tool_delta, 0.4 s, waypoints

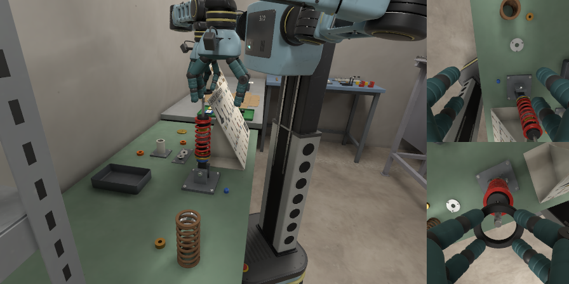R -27 147 773, 0 100 0, 57 0 82, 29, tips 20 -22 129, 19 24 130, -19 24 130, -19 -22 130. L 14 118 516, 0 100 1, -96 0 26, 77, tips 19 47 131, 19 -47 131, -19 -47 131, -19 47 131. Base. Camera 511, 1 40 92, 100 -3 0

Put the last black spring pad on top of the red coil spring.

R500499528500500500485t499518493i500469486m500469486r500530486 L500500500500500500499t500500500i500500500m500500500r500500500 B500500500
